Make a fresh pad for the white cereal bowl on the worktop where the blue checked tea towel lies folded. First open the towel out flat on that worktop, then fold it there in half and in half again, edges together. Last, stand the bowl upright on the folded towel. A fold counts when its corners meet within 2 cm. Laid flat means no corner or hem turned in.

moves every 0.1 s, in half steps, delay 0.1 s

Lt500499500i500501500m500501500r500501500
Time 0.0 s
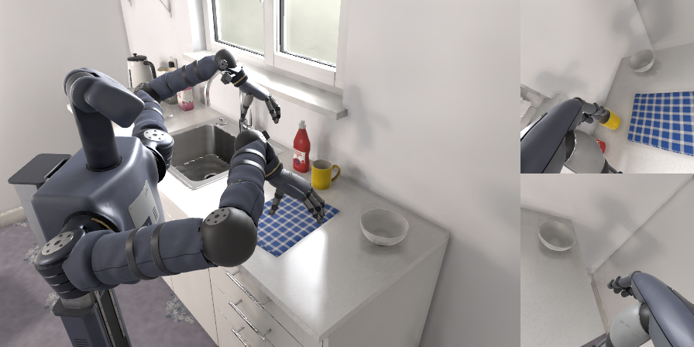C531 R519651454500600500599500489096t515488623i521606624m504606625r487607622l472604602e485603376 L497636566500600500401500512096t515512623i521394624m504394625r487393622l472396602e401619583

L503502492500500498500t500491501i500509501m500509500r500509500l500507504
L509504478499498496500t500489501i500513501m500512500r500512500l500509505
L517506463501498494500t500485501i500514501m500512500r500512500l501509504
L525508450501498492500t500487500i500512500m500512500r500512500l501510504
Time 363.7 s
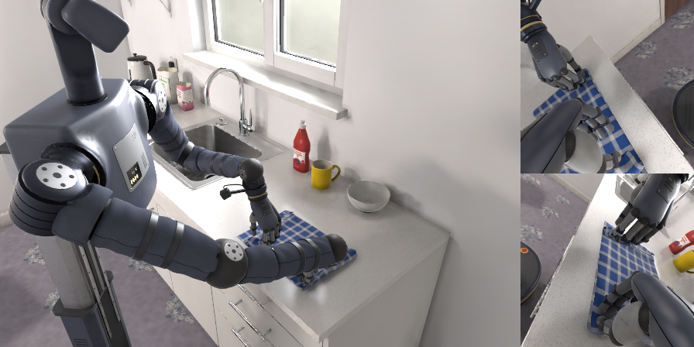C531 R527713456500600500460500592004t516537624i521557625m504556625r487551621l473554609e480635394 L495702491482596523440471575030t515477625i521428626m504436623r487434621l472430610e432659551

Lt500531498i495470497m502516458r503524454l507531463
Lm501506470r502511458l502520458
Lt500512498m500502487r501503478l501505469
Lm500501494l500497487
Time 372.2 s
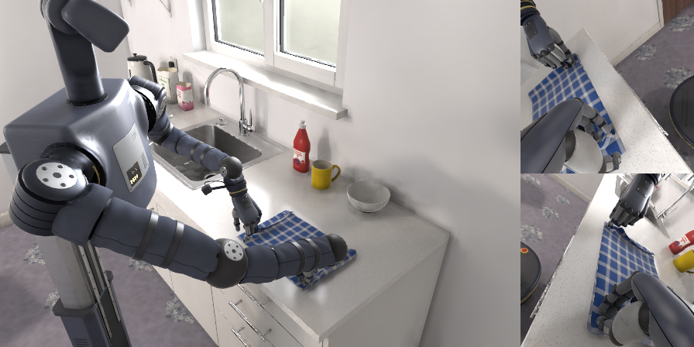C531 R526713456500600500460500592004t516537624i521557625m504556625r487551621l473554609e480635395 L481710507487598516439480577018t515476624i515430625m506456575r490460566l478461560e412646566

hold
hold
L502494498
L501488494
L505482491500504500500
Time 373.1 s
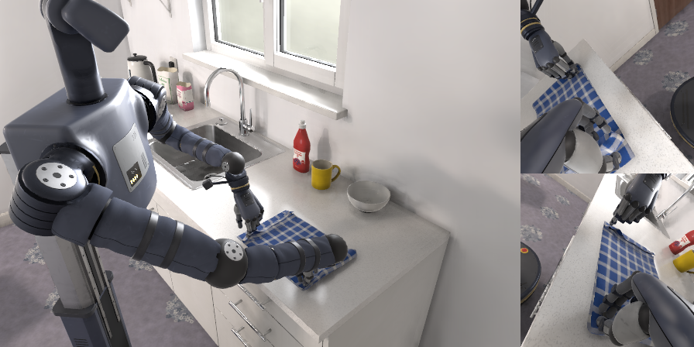C531 R526713456501600500460500592004t516537624i521557625m504556625r487551621l473554609e480635395 L484704504490598515445482582018t515476624i515430625m506456575r490460566l478461560e415645567

L530496482496524499500
L527498480496524499500
L525498476496522499500
L523504476498520498500
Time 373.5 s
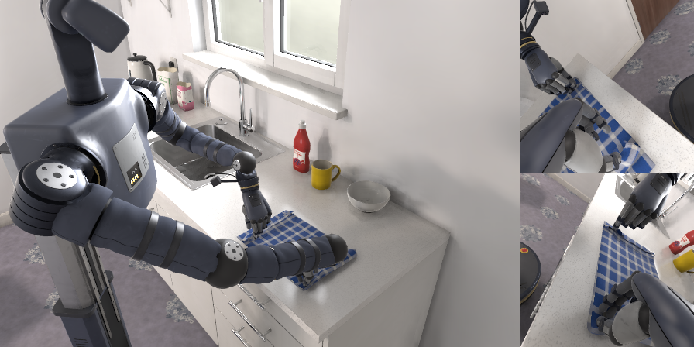C531 R527713456500600500460500592004t516537624i521557625m504556625r487551621l473554609e480635394 L490703500494599514461485591018t515476624i515430625m506456575r490460566l478461560e424646567

L521510477498518500500
L517512481498512500500
L512514486500508500500
L507512491
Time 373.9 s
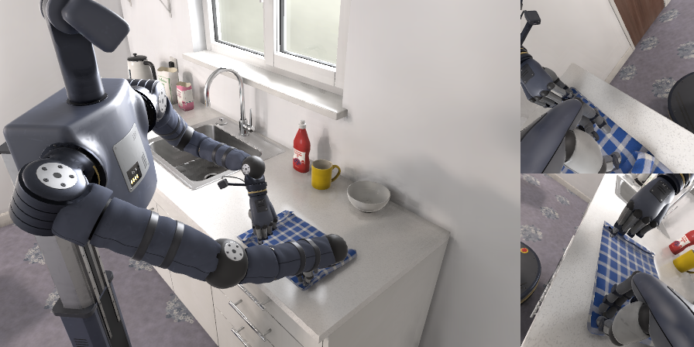C531 R527713456500600500460500592004t516537624i521557625m504556625r487551621l473554609e480635394 L494706495496599513472486595018t515476624i515430625m506456575r490460566l478461560e431650563

L503506493500502500500
L502502498
hold
hold
hold
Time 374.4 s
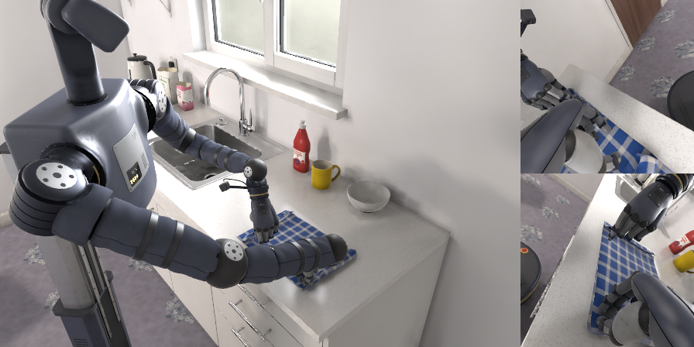C531 R527713456500600500460500592004t516537624i521557625m504556625r487551621l473554609e480635395 L495707494496599513473486595018t515476624i515430625m506456575r490460566l478461560e432651561

L500500502498502498500
L500502502498504498500
L501508506498504500500
L501512508496506499500
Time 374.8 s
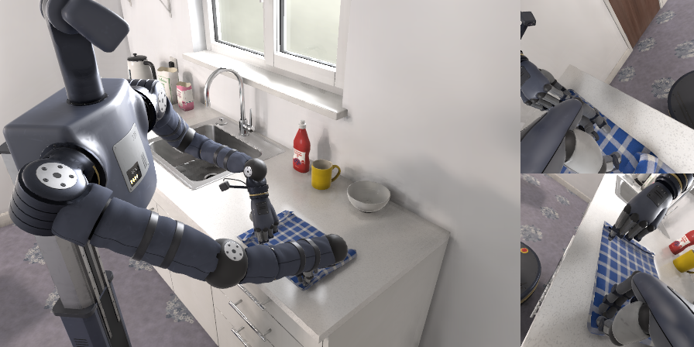C531 R526713456501600500460500592004t516537624i521557625m504556625r487551621l473554609e480635395 L495707495497599512475487596018t515476624i515430625m506456575r490460566l478461560e432651562

L500512512494508499500
L498512514494508499500
L494510513
L490506512
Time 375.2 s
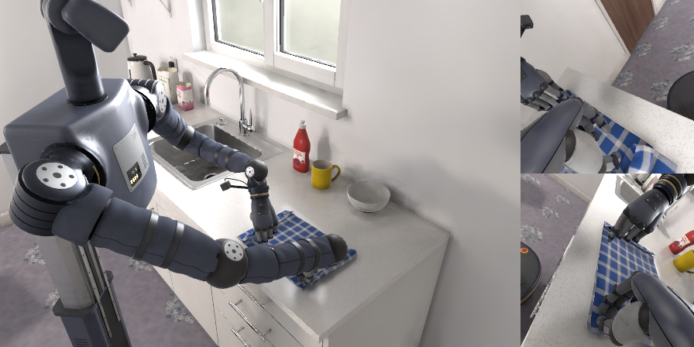C531 R527713456500600500460500592004t516537624i521557625m504556625r487551621l473554609e480635395 L495710497498600508480491598018t515476624i515430625m506456575r490460566l478461560e431649563

L488502512
L488502512
L490500514
L490498514e487494506
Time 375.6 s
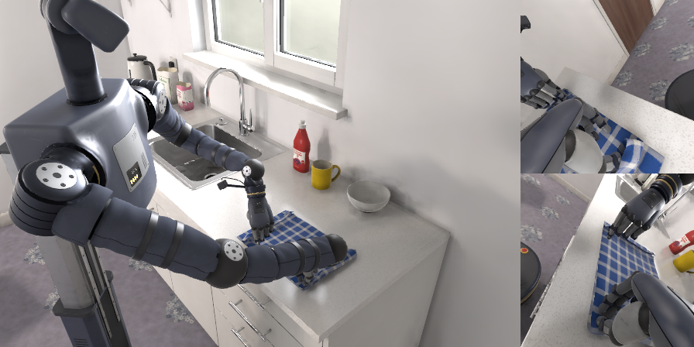C531 R526713456500600500460500592004t516537624i521557625m504556625r487551621l473554609e480635395 L492711500499600508480492598018t515476624i515430625m506456575r490460566l478461560e428647565

L490498512502500502500
L489498510504500501500
L489498510
L488500512
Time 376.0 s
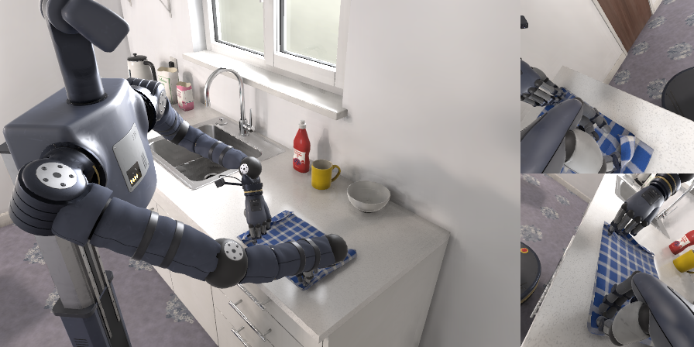C531 R527713456500600500460500592004t516537624i521557625m504556625r487551621l473554609e480635395 L490710503498599510480490597018t515476624i515430625m506456575r490460566l478461560e426646567

L486502512498500500500
L488504512494500499500
L488504512492500499500
L487506510490500497500
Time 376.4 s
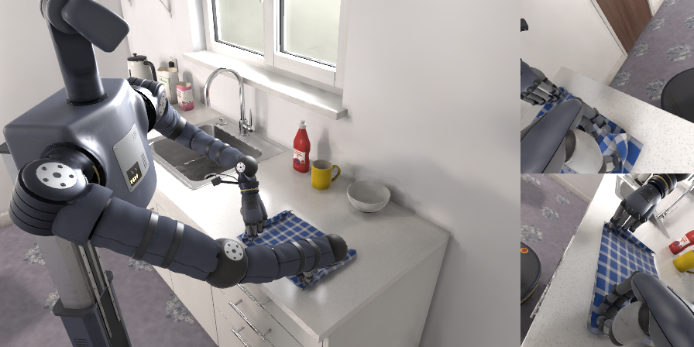C531 R526713456500600500460500592004t516537624i521557625m504556625r487551621l473554609e480635395 L487710505499600507480493598018t515476624i515430625m506456575r490460566l478461560e423643569

L491506507490500497500
L493504507494500499500
L493500507496500501500
L496498503496500501500
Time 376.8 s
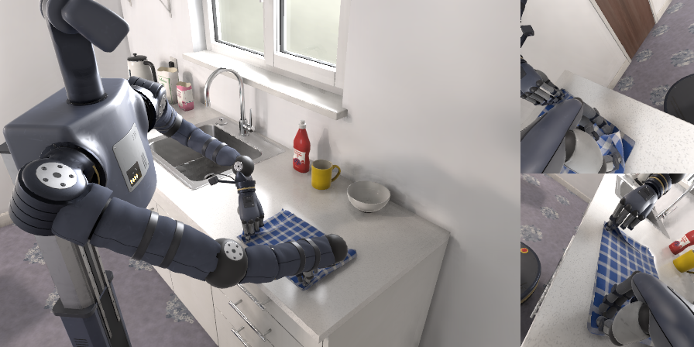C531 R526713456500600500460500592004t516537624i521557625m504556625r487551621l473554609e480635395 L484711507500600501480499598018t515476624i515430625m506456575r490460566l478461560e420640571

L498500500
hold
hold
hold
L500500500504498499500
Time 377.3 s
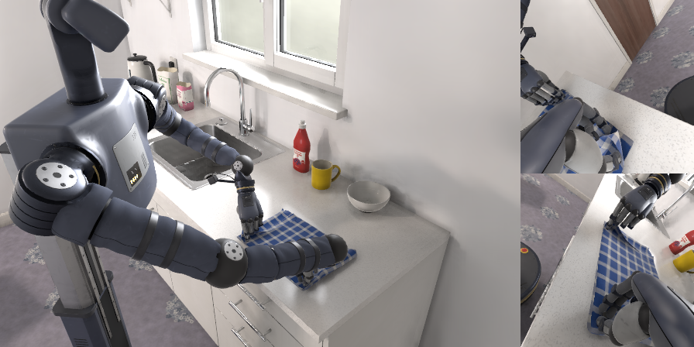C531 R527713456500600500460500592004t516537624i521557625m504556625r487551621l473554609e480635395 L484711507500600500480500598018t515476624i515430625m506456575r490460566l478461560e419639572

L498498502510496501500
L493498505517494504500
L491498505521490507500
L491498507521486507500
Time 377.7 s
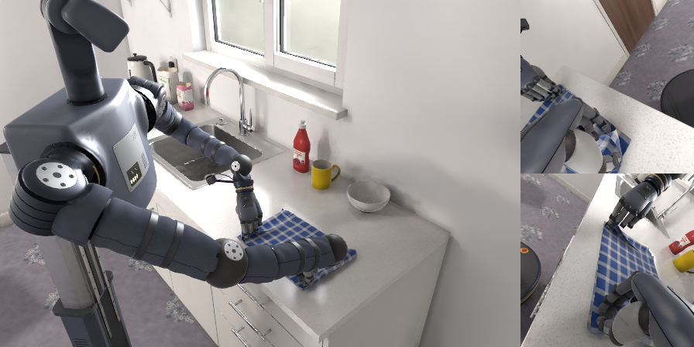C531 R526713456500600500460500592004t516537624i521557625m504556625r487551621l473554609e480635395 L483711508498600509476491597018t515476624i515430625m506456575r490460566l478461560e419639572

L489496510519484505500
L488498512515484504500
L486500514510486503500
L486500514506488501500
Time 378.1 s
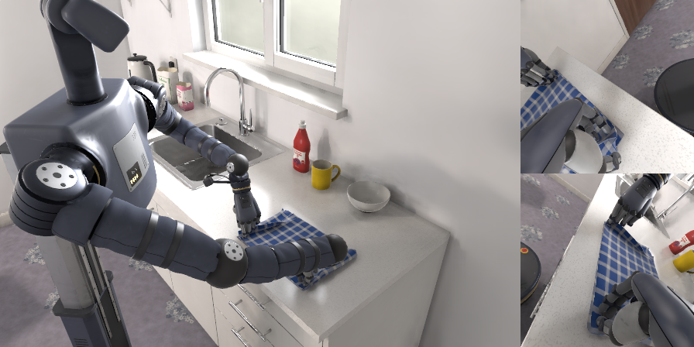C531 R527713456500600500460500592004t516537624i521557625m504556625r487551621l473554609e480635395 L480711511492597521466478591018t515476624i515430625m506456575r490460566l478461560e419639572

L488502514502490500500
L490502512500492500500
L491502509
L495502507500498500500
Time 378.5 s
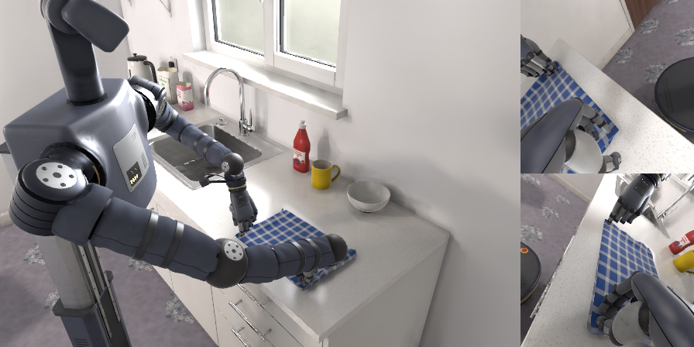C531 R526713456500600500460500592004t516537624i521557625m504556625r487551621l473554609e480635395 L477711514490597522459476588018t515476624i515430625m506456575r490460566l478461560e416637573

L498502502500498500500
hold
hold
L500492502498498500500i499500500
L501482504498496500500
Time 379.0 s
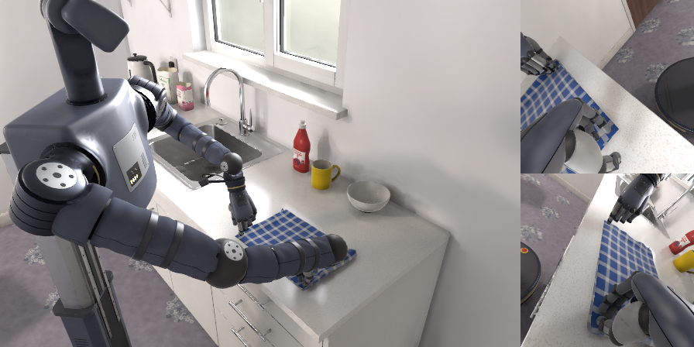C531 R526713456500600500460500592004t516537624i521557625m504556625r487551621l473554609e480635395 L477711515490597522459476588018t515476624i515430625m506456575r490460566l478461560e415636574

L503470508493494497500
L510464515491490495500
L524470525491490495500
L535480533491492495500
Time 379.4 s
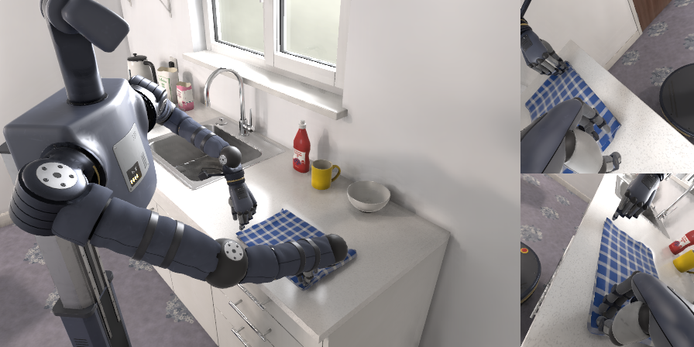C531 R526713456500600500460500592004t516537624i521557625m504556625r487551621l473554609e480635395 L478705516491598517454481587018t515476624i515430625m506456575r490460566l478461560e414630577

L544488538491494495500
L546490538493494495500
L546492538493494495500e508500501
L546496538493494497500
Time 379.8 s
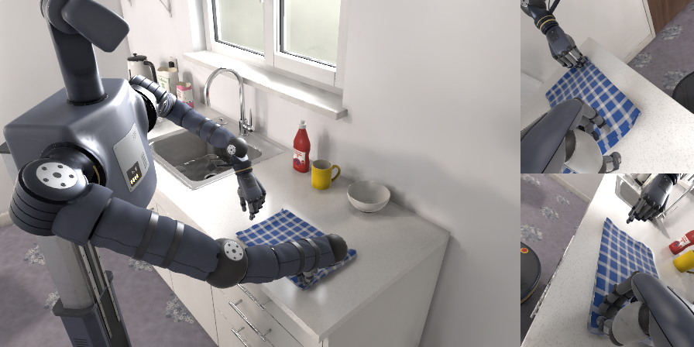C531 R527713456500600500460500592004t516537624i521557625m504556625r487551621l473554609e480635395 L487702524494599510448488585018t515476624i515430625m506456575r490460566l478461560e415625579

L542498538493494495500
L542498538493494493500
L540502539491492495500
L542504540491492495500
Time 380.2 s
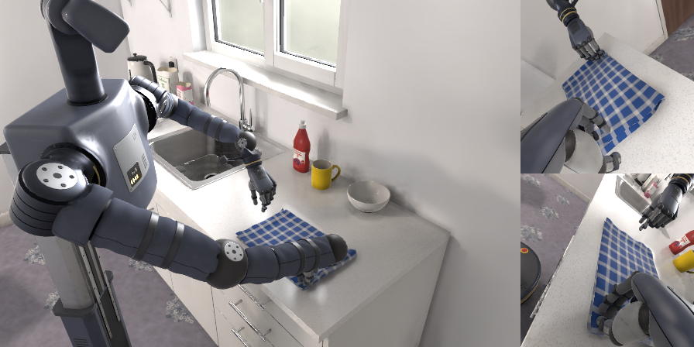C531 R527713456500600500460500592004t516537624i521557625m504556625r487551621l473554609e480635394 L496701533498600504444495583018t515476624i515430625m506456575r490460566l478461560e417626579

L542506540491494493500
L542506536493494493500
L535506531495494495500
L528506524495496497500
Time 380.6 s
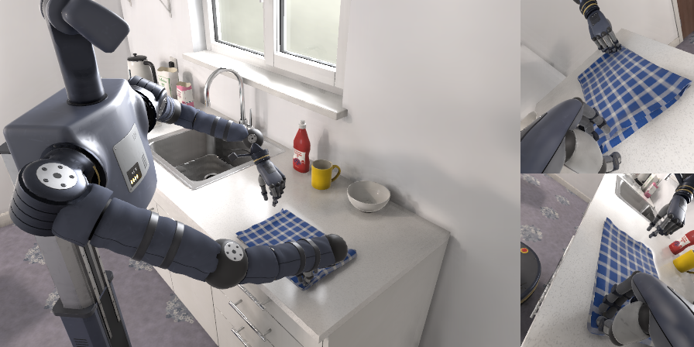C531 R526713456500600500460500592004t516537624i521557625m504556625r487551621l473554609e480635394 L506702541502600497440503580018t515476624i515430625m506456575r490460566l478461560e419631577

L518506516495498497500
L510504511
L505502505
hold
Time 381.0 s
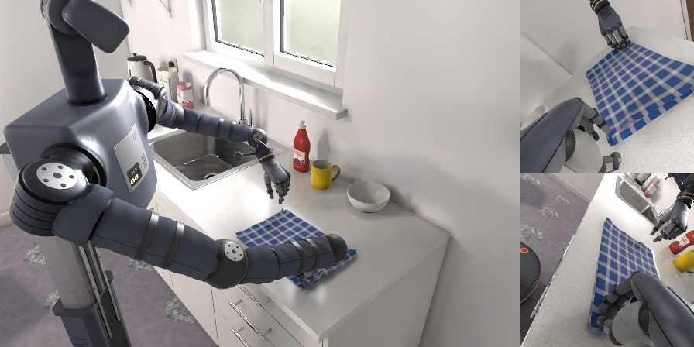C531 R527713456500600500460500592004t516537624i521557625m504556625r487551621l473554609e480635394 L510703545504600494438507579018t515476624i515430625m506456575r490460566l478461560e420634575

hold
hold
L504500499502498502500
L510500497
L515502494507500505500
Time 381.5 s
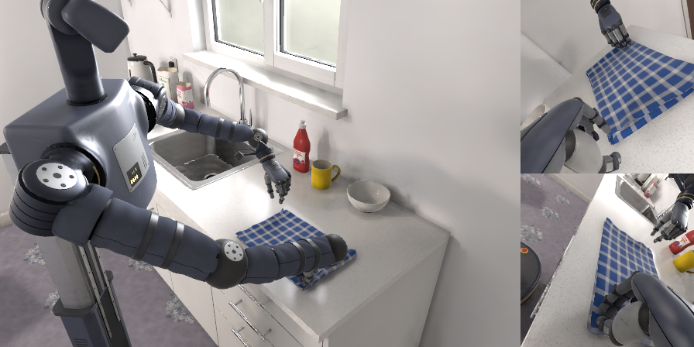C531 R526713456500600500460500592004t516537624i521557625m504556625r487551621l473554609e480635394 L510703546504600495438506578018t515476624i515430625m506456575r490460566l478461560e421634575

L515508494509500509500
L518512495511500508500
L514516498513500508500
L508518499509500507500
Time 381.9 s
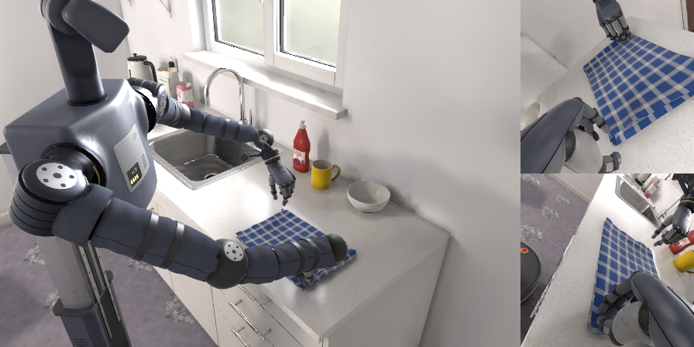C531 R526713456500600500460500592004t516537624i521557625m504556625r487551621l473554609e480635394 L514705545499600501438498578018t515476624i515430625m506456575r490460566l478461560e427634575

L504518499507500505500
L500520500
L498520502
L498518502
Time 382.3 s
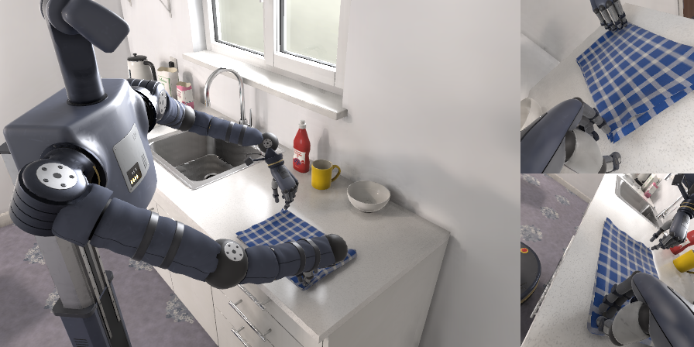C531 R527713456500600500460500592004t516537624i521557625m504556625r487551621l473554609e480635394 L515709545494600507438491578018t515476624i515430625m506456575r490460566l478461560e430636573

L498514502
L498510502
L500506500
Li501500500
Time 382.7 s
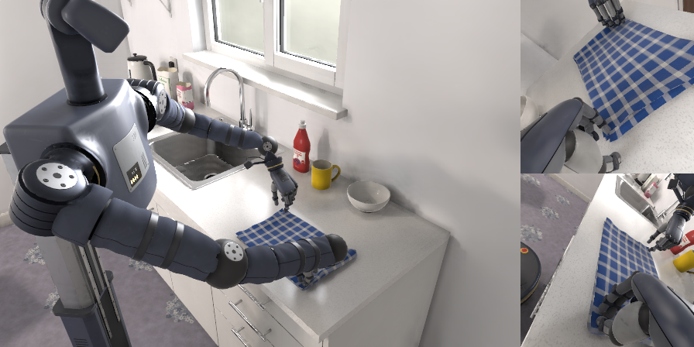C531 R526713456501600500460500592004t516537624i521557625m504556625r487551621l473554609e480635394 L514712545495600507438491578018t515476624i515430625m506456575r490460566l478461560e430638573

hold
Rm500500501
hold
hold
L498500502i499500500
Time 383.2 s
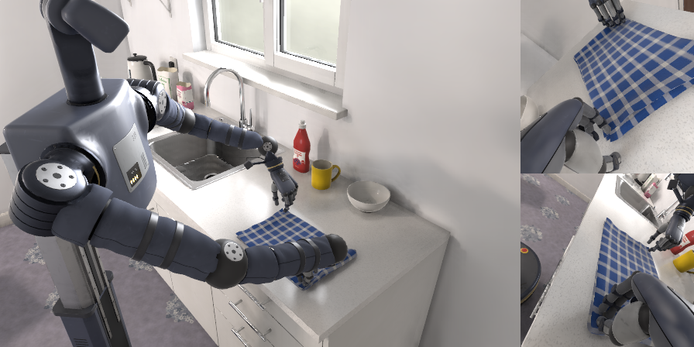C531 R526713456501600500460500592004t515537624i521557625m504555625r487551621l473554609e480635394 L515712545495600507438492578018t515476624i516430625m506456575r490460566l478461560e430638572

L499496504
L500488502
L500480500
L495478497
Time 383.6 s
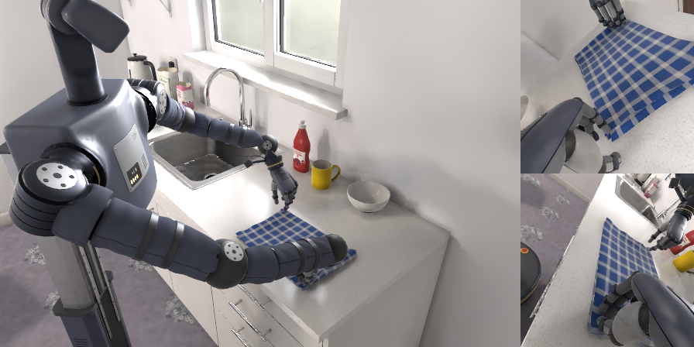C531 R526713457500600500460500592004t516537624i521557625m504555625r487551621l473554609e480635394 L514710546495600507438491578018t515476624i515430625m506456575r490460566l478461560e430637573

L491482493
L484488486
L481492483
L481496481
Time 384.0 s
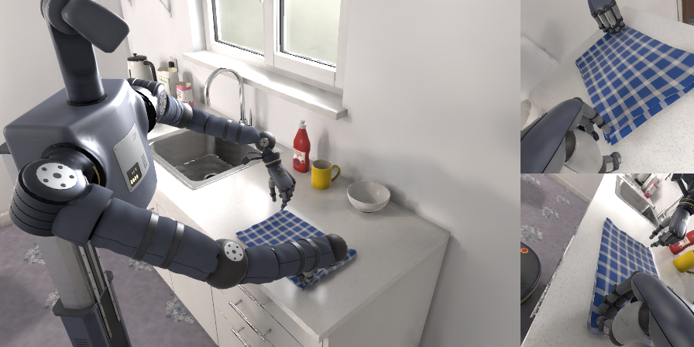C531 R526713456500600500460500592004t516537624i521557625m504555625r487551621l473554609e480635394 L512707544495600507438491578018t515476624i515430625m506456575r490460566l478461560e428634575

L481498481
L481502481
L481506481
L484514484
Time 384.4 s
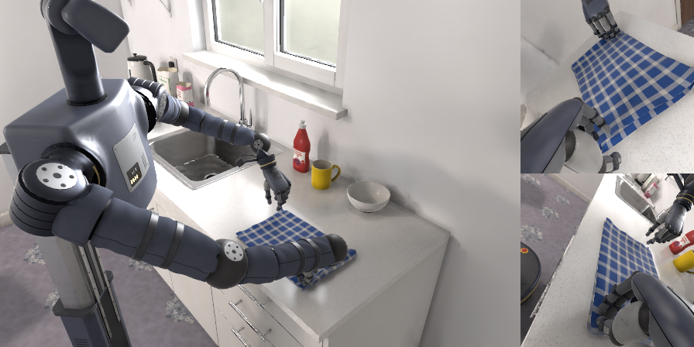C531 R526713456500600500460500592004t516537624i521557625m504555625r487551621l473554609e480635394 L507707540495600507438491578018t515476624i515430625m506456575r490460566l478461560e425632576

L488520490
L495520495
L498520500
L500514500
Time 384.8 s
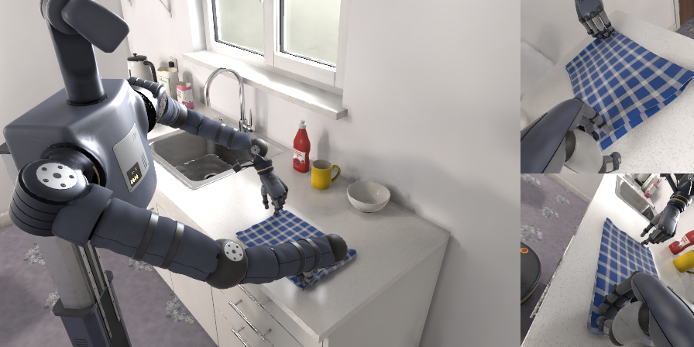C531 R526713456500600500460500592004t516537624i521557625m504555625r487551621l473554609e480635394 L505711538495600507438491578018t515476624i515430625m506456575r490460566l478461560e424634575

L500508500
L500504500
hold
hold
L500496500
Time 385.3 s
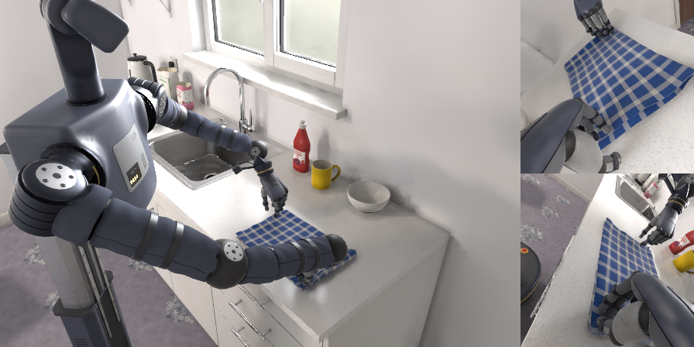C531 R526713456501600500460500592004t516537624i521557625m504555625r487551621l473554609e480635394 L505712538495600507438491578018t515476624i515431625m506456575r490460566l478461560e424635575

L498488498i500499500
L493476493
L486468490
L475474481
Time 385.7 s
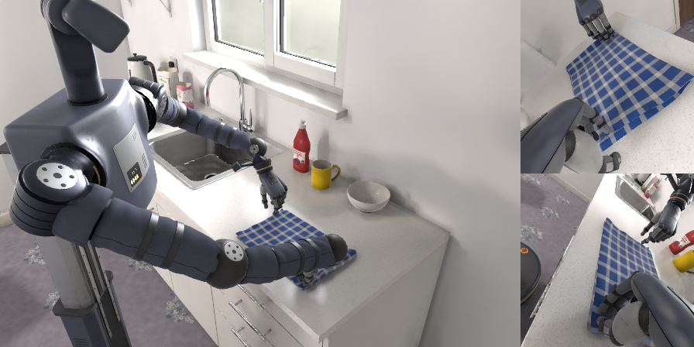C531 R526713456500600500460500592004t516537624i521557625m504555625r487551621l473554609e480635394 L504708537495600507438491578018t515476624i515430625m506456575r490460566l478461560e423633576

L466484475
L462490473
L462492473
L462494473
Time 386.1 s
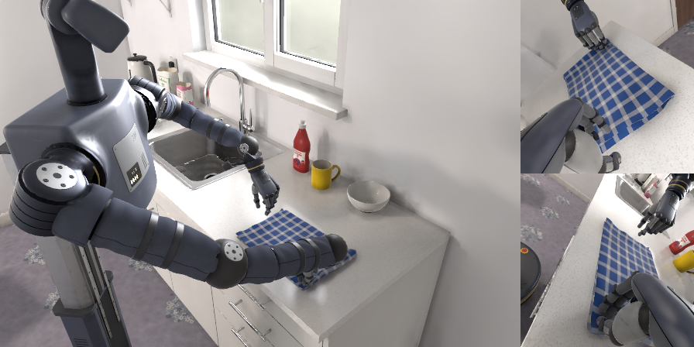C531 R526713456500600500460500592004t516537624i521557625m504555625r487551621l473554609e480635394 L497705532495600507438491578018t515476624i515430625m506456575r490460566l478461560e419627579

L459498472
L461500469
L461502467
L463504467
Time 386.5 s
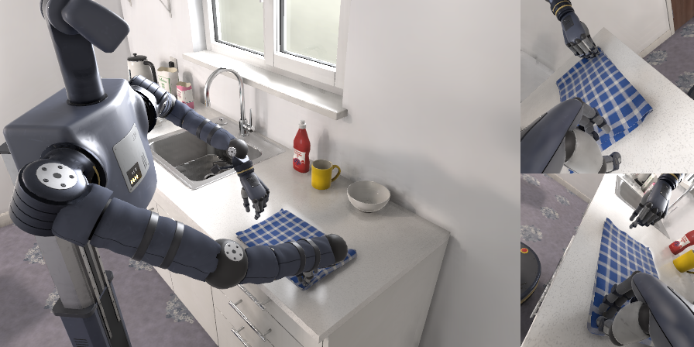C531 R526713456500600500460500592004t516537624i521557625m504555625r487551621l473554609e480635394 L488704525495600507438491578018t515476624i515430625m506456575r490460566l478461560e414625579

L465504467
L463504469
L461506471
L462512475
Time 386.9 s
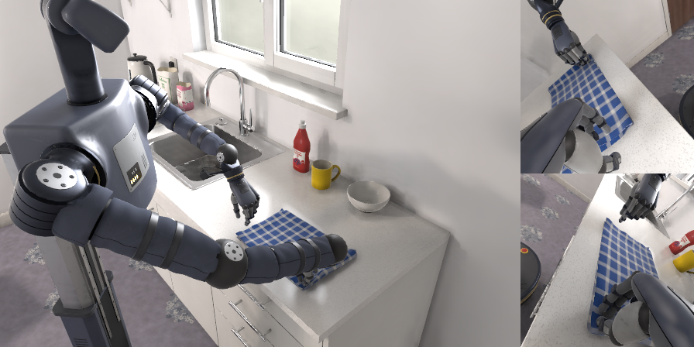C531 R526713456500600500460500592004t516537624i521557625m504555625r487551621l473554609e480635394 L480705518495600507438491578018t515476624i515430625m506456575r490460566l478461560e409627578

L467520483
L480528491
L493530497
L500522500
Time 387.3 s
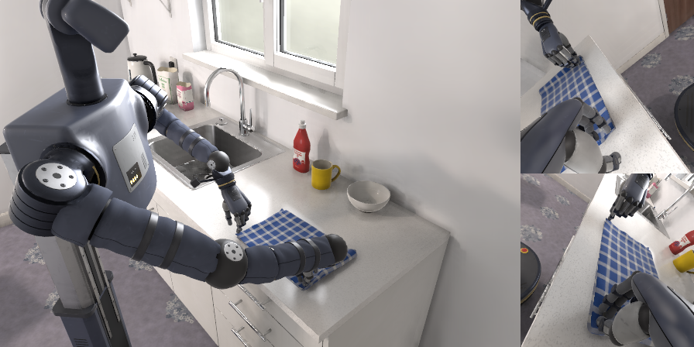C531 R526713456501600500460500592004t516537624i521557625m504555625r487551621l473554609e480635394 L474710515495600507438491578018t515476624i515430625m506456575r490460566l478461560e404630575

L500514502
hold
hold
hold
